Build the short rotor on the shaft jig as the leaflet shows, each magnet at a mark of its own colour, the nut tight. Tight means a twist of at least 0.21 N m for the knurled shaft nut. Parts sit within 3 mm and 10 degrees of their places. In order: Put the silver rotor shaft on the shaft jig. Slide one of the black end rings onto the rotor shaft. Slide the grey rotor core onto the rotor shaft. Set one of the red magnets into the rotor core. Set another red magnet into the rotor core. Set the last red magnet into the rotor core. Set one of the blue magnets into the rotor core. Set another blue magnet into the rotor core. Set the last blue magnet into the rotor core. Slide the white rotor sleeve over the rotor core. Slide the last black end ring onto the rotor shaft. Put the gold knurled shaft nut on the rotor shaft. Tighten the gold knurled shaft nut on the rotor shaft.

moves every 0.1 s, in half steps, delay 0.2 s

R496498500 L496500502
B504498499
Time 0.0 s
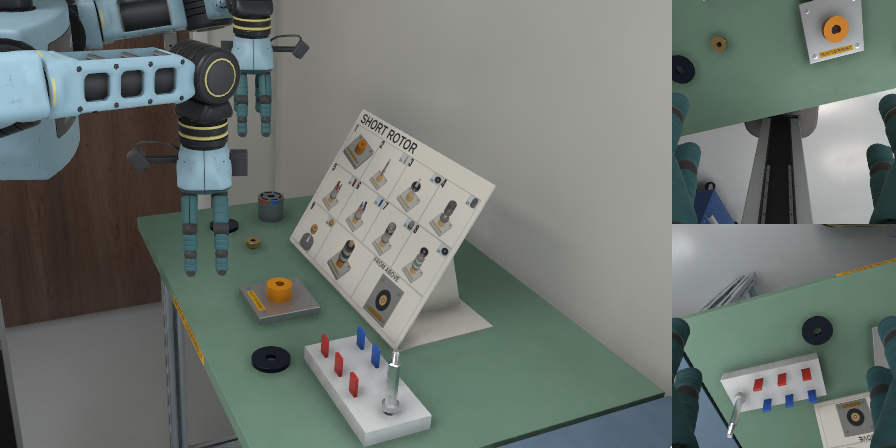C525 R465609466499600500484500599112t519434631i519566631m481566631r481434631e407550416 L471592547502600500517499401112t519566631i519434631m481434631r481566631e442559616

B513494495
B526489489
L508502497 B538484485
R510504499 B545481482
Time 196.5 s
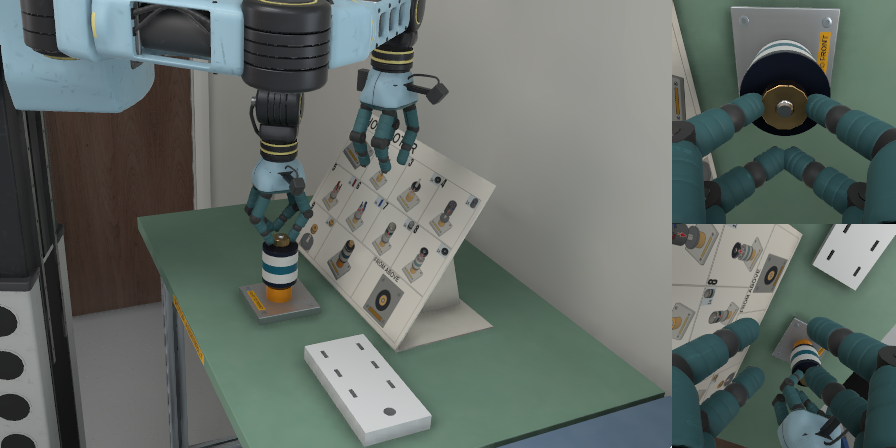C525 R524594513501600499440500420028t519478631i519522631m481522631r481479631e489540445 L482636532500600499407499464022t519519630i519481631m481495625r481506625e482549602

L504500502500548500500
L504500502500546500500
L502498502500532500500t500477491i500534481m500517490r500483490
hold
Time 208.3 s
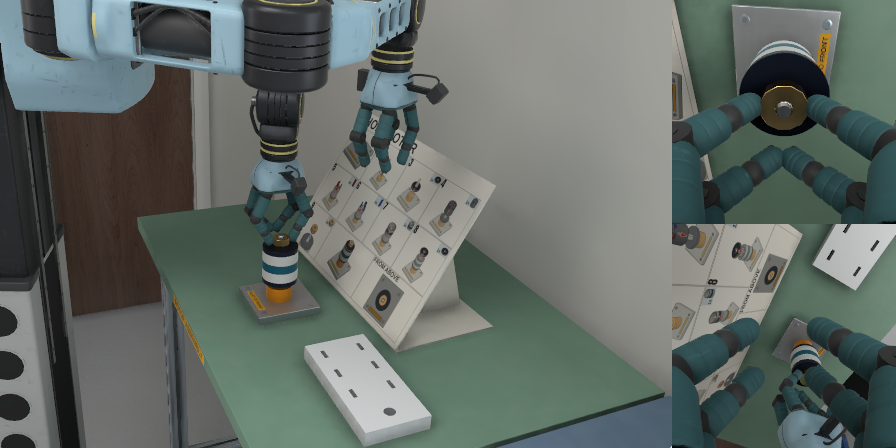C525 R524594513501600499440500420028t519478631i519522631m481522631r481479631e489540445 L482636531499600498411499455027t518521631i519478631m481492627r481506626e482549602

Lt501507500i500494500m500484504r500517504
Lt501503500i500497500m500486503r500516504
Lm500491502
Lm500494501r500506501
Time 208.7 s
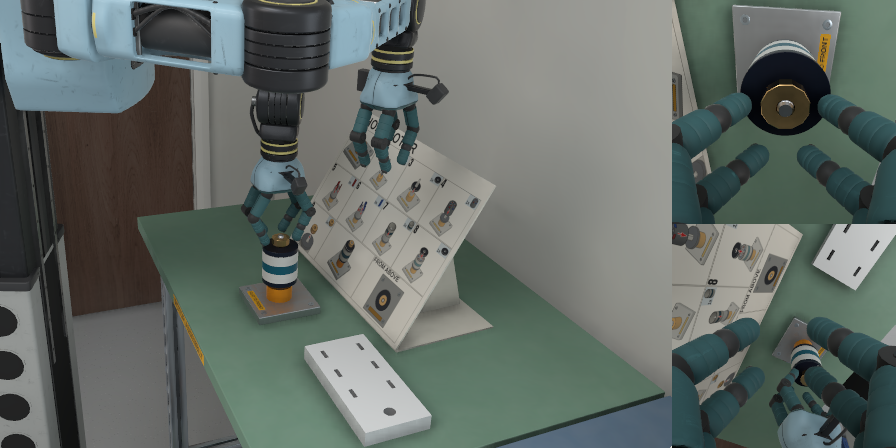C525 R524594513501600499440500420028t519478631i519522631m481522631r481479631e489540445 L482636531499600498411499455041t519529631i519472631m481478630r481522629e482549602

L498496500
L501482494
L503462490
L503442490
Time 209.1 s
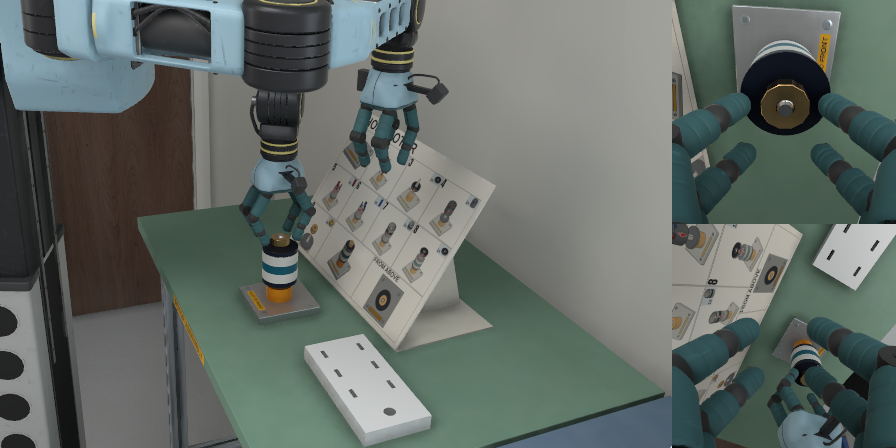C525 R524594513501600499440500420028t519478631i519522631m481522631r481479631e489540445 L482635531499600498411499454040t519528631i519472631m481473631r481527630e482548602

L500430500
L487432526
L472440556
L463452577
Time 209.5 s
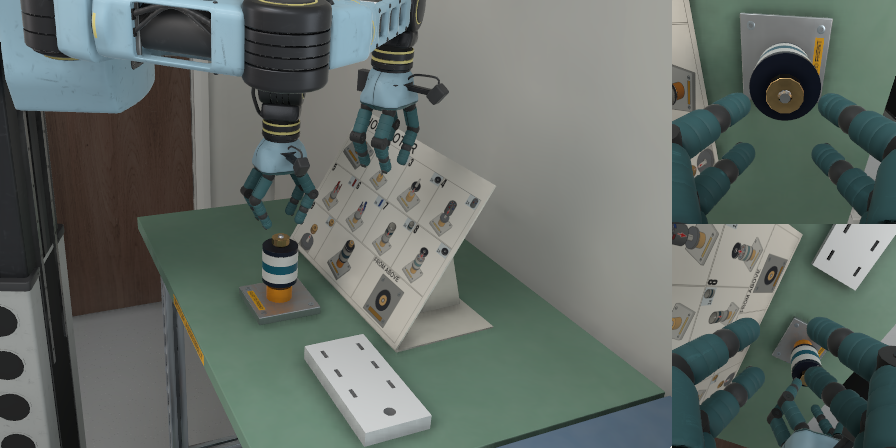C525 R524594513501600499440500420028t519478631i519522631m481522631r481479631e489540445 L482624531500600498411499455040t519528631i519472631m481472631r481527630e482543604

L461460581
L468468568
L476476549
L485486526
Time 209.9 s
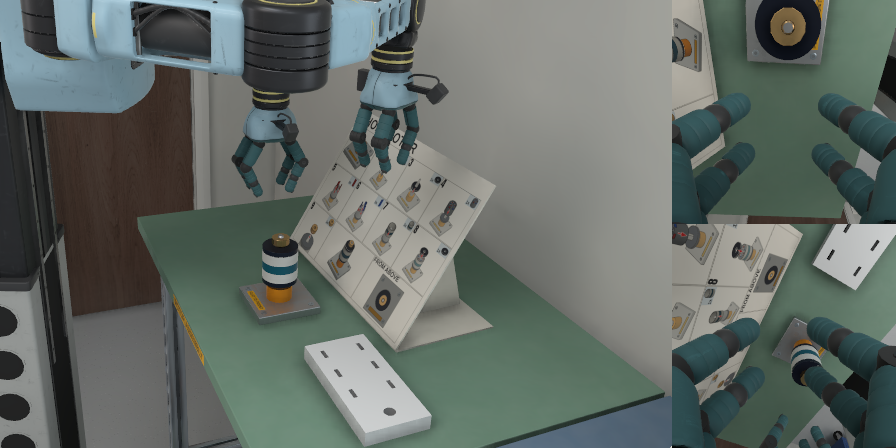C525 R524594513501600499440500420028t519478631i519522631m481522631r481479631e489540445 L477617544500600497411499454040t519528631i519472631m481472631r481527630e478537617

L491494511
L496498502502500500500
hold
hold
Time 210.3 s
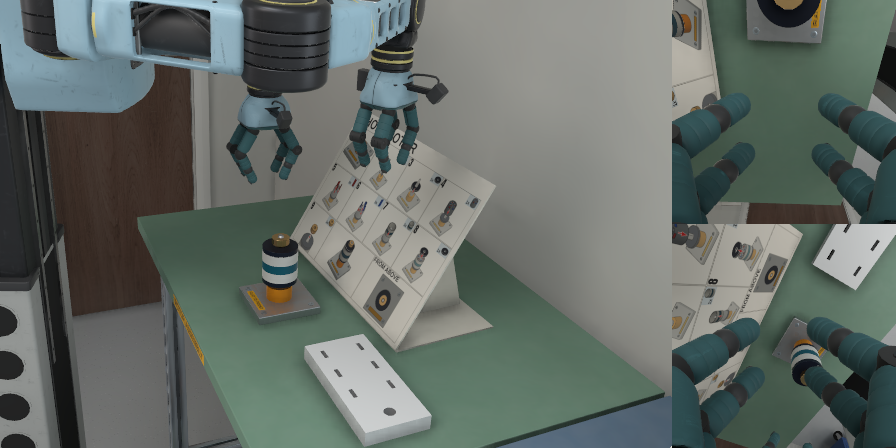C525 R524594513501600499440500420028t519478631i519522631m481522631r481479631e489540445 L475615547500600498411499454040t519528631i519472631m481472631r481527630e476536621

hold
hold
hold
hold
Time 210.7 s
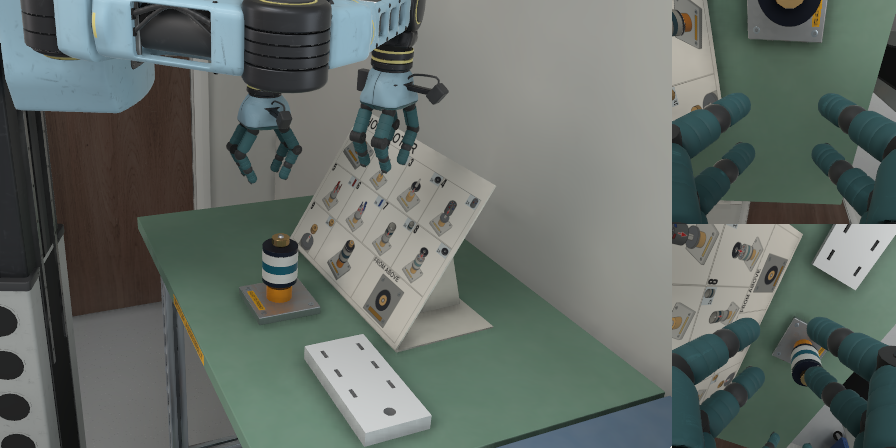C525 R524594513501600499440500420028t519478631i519522631m481522631r481479631e489540445 L475615547500600498411499454040t519528631i519472631m481472631r481527630e476536620

hold
hold
hold
hold
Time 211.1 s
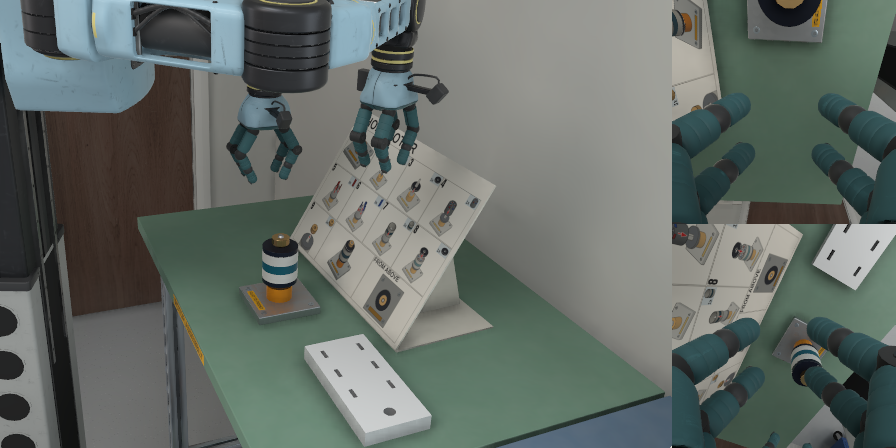C525 R524594513501600499440500420028t519478631i519522631m481522631r481479631e489540445 L475615547500600498411499454040t519528631i519472631m481472631r481527630e476536620

done
